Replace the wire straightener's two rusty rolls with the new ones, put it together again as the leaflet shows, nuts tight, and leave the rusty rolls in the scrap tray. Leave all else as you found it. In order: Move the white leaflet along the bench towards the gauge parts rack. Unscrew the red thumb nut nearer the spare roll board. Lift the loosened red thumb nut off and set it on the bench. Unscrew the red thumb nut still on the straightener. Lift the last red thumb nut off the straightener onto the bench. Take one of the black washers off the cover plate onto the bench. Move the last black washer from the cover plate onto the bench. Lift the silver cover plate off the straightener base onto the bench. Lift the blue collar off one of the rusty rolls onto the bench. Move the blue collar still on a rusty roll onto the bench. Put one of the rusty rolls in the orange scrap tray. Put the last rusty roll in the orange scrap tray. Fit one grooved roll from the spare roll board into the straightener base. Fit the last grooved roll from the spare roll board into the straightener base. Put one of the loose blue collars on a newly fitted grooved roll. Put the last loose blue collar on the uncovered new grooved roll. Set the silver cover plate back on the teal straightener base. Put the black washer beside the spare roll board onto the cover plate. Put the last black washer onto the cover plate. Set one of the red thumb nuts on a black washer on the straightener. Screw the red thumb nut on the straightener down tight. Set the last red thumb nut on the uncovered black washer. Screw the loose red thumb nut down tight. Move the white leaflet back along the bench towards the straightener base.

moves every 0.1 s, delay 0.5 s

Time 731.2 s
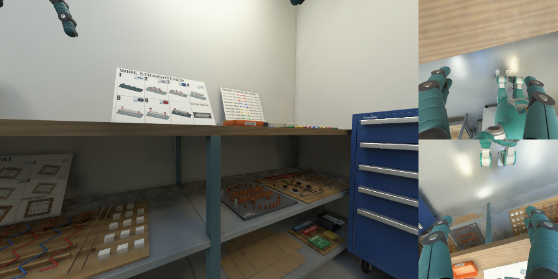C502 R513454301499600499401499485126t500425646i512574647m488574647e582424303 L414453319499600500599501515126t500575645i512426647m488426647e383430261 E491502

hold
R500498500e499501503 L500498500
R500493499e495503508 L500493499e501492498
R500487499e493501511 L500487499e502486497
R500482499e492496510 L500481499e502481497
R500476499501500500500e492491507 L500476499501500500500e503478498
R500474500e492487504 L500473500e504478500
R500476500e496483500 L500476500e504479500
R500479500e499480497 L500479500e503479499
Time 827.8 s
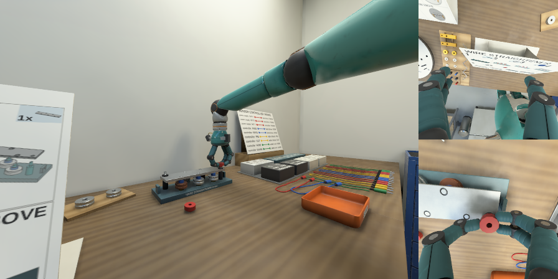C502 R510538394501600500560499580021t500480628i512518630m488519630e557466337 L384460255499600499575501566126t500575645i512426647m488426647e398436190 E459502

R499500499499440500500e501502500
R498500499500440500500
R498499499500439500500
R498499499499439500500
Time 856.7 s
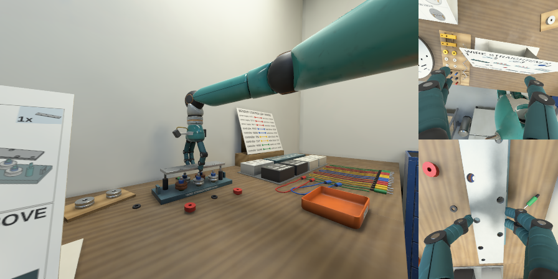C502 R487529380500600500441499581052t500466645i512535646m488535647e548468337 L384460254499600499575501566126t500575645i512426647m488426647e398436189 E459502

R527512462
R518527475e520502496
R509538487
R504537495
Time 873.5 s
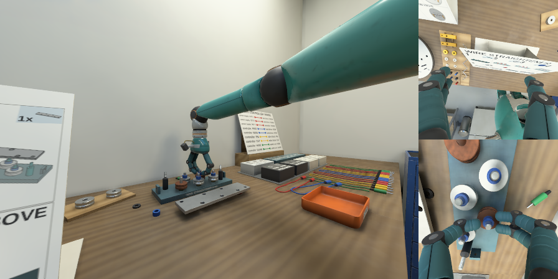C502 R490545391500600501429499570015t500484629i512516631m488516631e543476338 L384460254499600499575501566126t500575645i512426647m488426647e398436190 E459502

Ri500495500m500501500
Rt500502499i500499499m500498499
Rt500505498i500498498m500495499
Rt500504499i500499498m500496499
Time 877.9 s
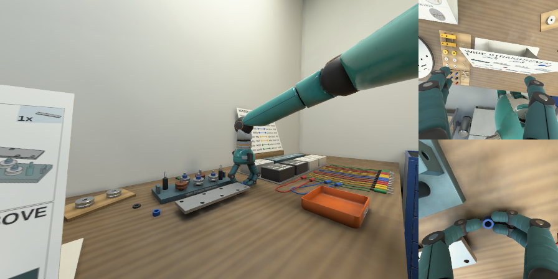C502 R533555388500600499594500535027t500476629i512520631m488521631e578471334 L384460254499600499575501566126t500575645i512426647m488426647e398436190 E459502

R500491500t500498501
R500479500t500501501
R498465500t500506499
R494456500t500507498e501483496
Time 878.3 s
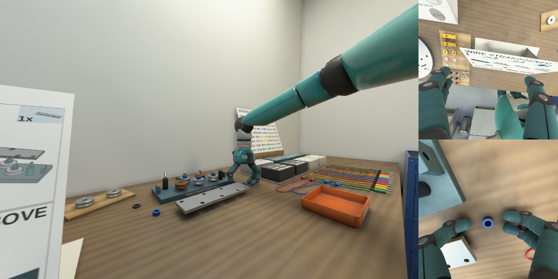C502 R533555388500600499594500535052t500462630i512531630m488531630e578470334 L384460254499600499575501566126t500575645i512426647m488426647e398436190 E459502

R485458501500491500500e493485499
R474471502500474499500e482493504
R466486503500459499500e474501508
R462494503499451500500t500501500e470504508
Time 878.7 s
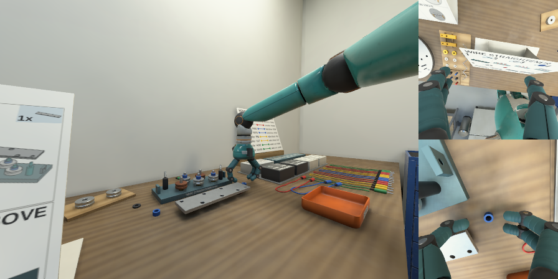C502 R532544388500600500594500535050t500464631i512531631m488531630e580467333 L384460254499600499575501566126t500575645i512426647m488426647e398436190 E459502

R461498503499448500500e468505507
R461500503500447500500e467506506
R461501503500446500500e465508505
R461500503500446500500e464508503
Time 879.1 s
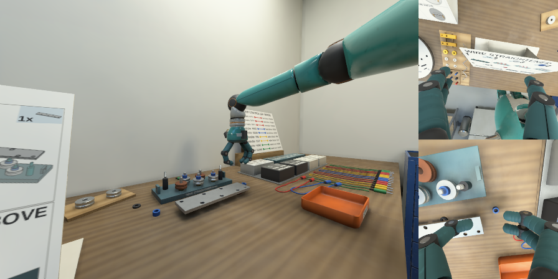C502 R521533388500600500570500572047t500467629i512531631m488531630e573464334 L384460255499600499575501566126t500575645i512426647m488426647e398436190 E459502

R462502502500448500500e463509502
R464504502500452500500e464510500
R473506502500464500500
R486510501500483500500
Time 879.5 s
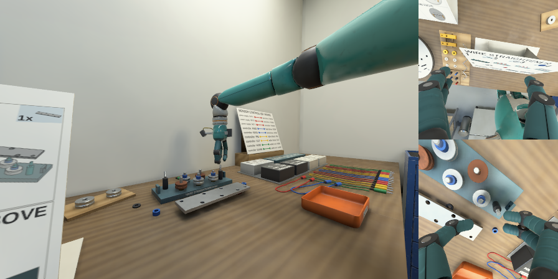C502 R506533390500600500508500600046t500468629i512531631m488531630e559466337 L384460254499600499575501566126t500575645i512426647m488426647e398436190 E459502

R496510500
hold
R500501500
hold
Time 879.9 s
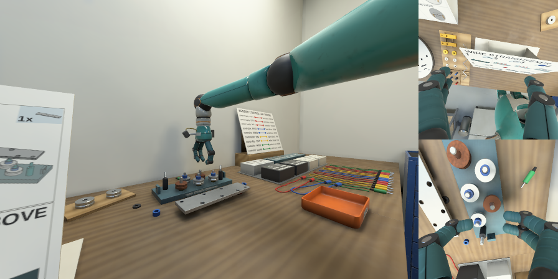C502 R491534390500600500443500582046t500468629i512531631m488531630e544471337 L384460254499600499575501566126t500575645i512426647m488426647e398436190 E459502

hold
hold
R500508501
R500516501
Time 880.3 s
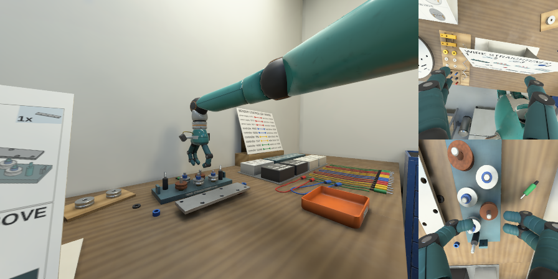C502 R490537390500600500441500581046t500468629i512531631m488531630e543472337 L384460254499600499575501566126t500575645i512426647m488426647e398436190 E459502

R499523500
R499524500
R500519500
R500512500
R500506500
hold
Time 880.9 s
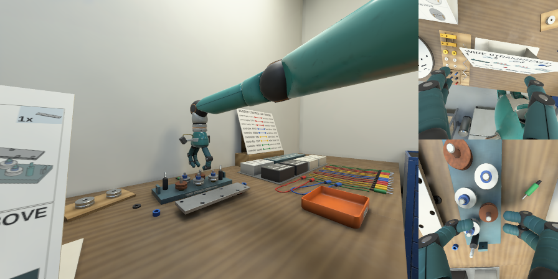C502 R490543391500600500441500581046t500468629i512531631m488531630e542475338 L384460254499600499575501566126t500575645i512426647m488426647e398436190 E459502

hold
hold
Rt500507500i500495500m500495500
hold
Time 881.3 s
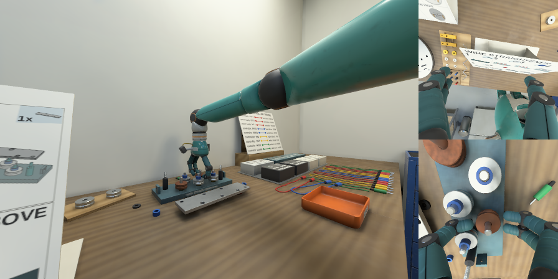C502 R490549390500600500441500581046t500468629i512531631m488531630e542479338 L384460254499600499575501566126t500575645i512426647m488426647e398436190 E459502

Ri500495500m500495500
Rt500498500i500495500m500495500
Ri500495500m500495500
Ri500495500m500495500
Ri500495500m500501500
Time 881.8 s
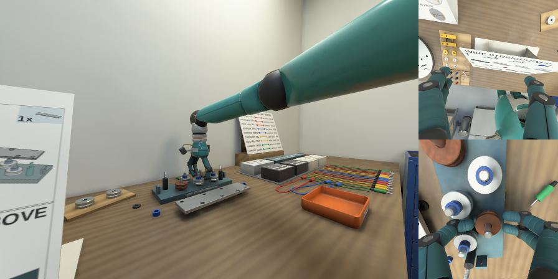C502 R490549390500600500441500581038t500472629i512528631m488528630e542479338 L384460254499600499575501566126t500575645i512426647m488426647e398436190 E459502

Ri500495500
Rt500503499i500499499m500498499
Rt500506499i500498499m500495499
hold
